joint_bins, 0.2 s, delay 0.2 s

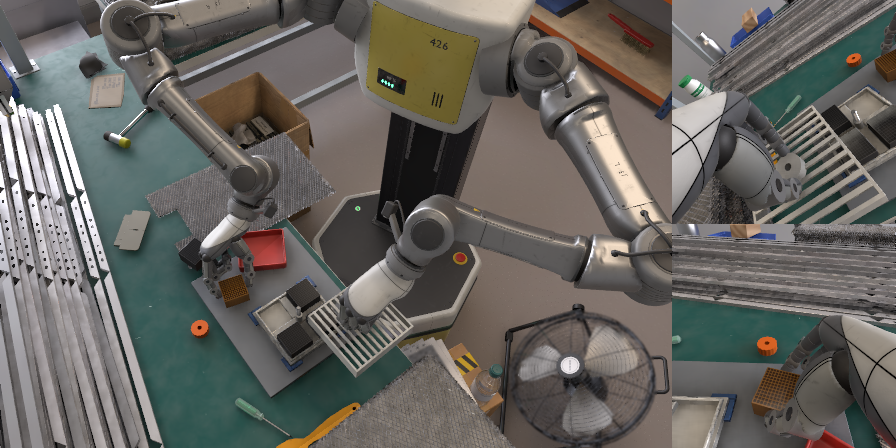R joints 81 53 -97 118 -152 69 -28, 606 -132 37, 32 43 -84, 80 -60 0, 29, tips 13 19 134, 16 82 136, 7 48 68, -11 47 60. L joints 61 62 -67 133 45 -70 67, 577 140 141, 0 0 -100, -93 37 0, 16, tips 15 -28 134, 17 -72 135, 7 -48 68, -11 -47 60. Torso joints 661. Base. Camera 977 303 1026, -51 -28 -82, -51 86 2

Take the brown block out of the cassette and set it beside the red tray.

128 128 128 128 128 128 128 81 127 126 128 128 130 128 128 128 128 128 128 128 128 128 128 128 128 128 128 3 128 128 128 128 128 128 128 128 128 128 128 128 128 128 128 128
